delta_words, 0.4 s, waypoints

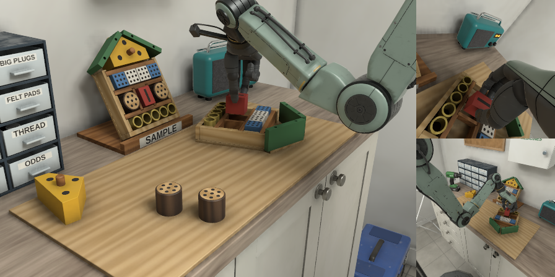R 77 348 1092, -1 100 0, 30 1 95, 32, tips 19 29 148, 31 81 150, 8 81 150, -13 52 67. Base. Camera 469, 0 40 92, 100 0 0

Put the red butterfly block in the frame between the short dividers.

R down 9 tipaway 0 close 15t502522494i498488497m499490497r500500500 B500500500
